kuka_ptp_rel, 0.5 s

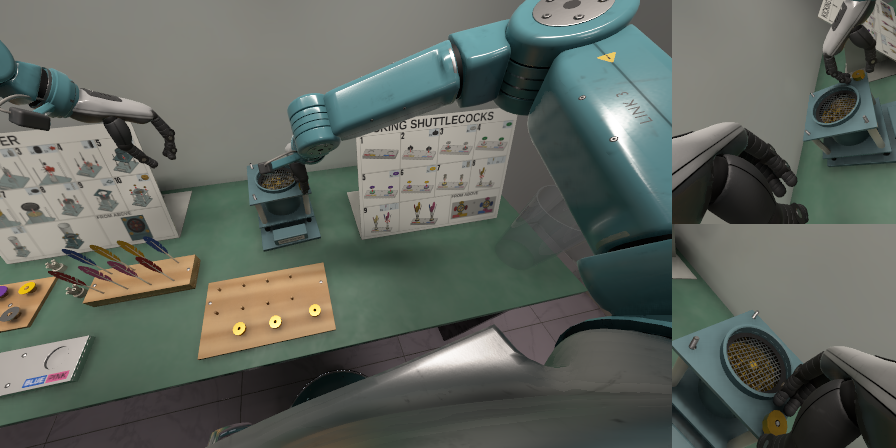R joints 115 24 -115 102 61 -62 88, 565 -78 161, 0 -1 -100, 100 3 0, 31, tips 15 24 124, 22 70 125, 4 70 125. L joints 83 29 -44 69 76 -85 -24, 634 189 252, 0 0 -100, -59 80 0, 19, tips 15 -30 125, 21 -64 126, 4 -64 125. Torso joints 265. Base. Head -19 53. Camera 155 -24 532, 57 -20 -80, -33 -95 0

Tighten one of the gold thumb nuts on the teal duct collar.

R: PTP_REL {A1 -3.26, A2 6.98, A3 1.04, A4 -8.07, A5 28.53, A6 23.20, A7 -67.44}
L: PTP_REL {A1 -0.55, A2 -0.17, A3 -0.16, A4 -0.51, A5 -0.13, A6 0.52, A7 -0.48}
L: GRIP(19.5)
SET_torso({t1 4.4})
